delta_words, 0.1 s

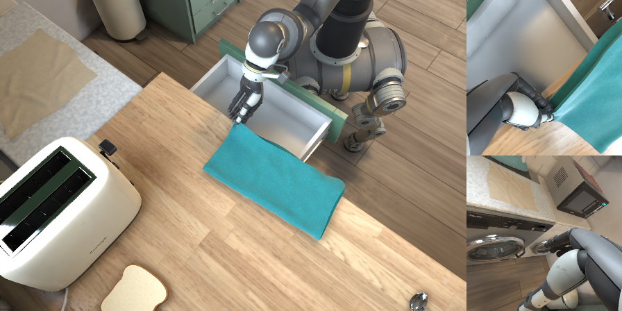R -158 581 932, -1 100 0, -100 -1 -9, 81, tips 13 -10 103, 18 89 104, 3 89 105, -11 90 102, -24 88 86. L -13 754 454, -56 46 -69, -29 -89 -35, 0, tips 12 -37 105, 18 -45 106, 3 -40 105, -11 -39 102, -23 -40 92. Camera 1696, -3 90 43, 100 4 0

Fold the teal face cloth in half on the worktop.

R right 0 L left 6 down 1 near 1t508458469i496529484m502511493r500500500l500500500
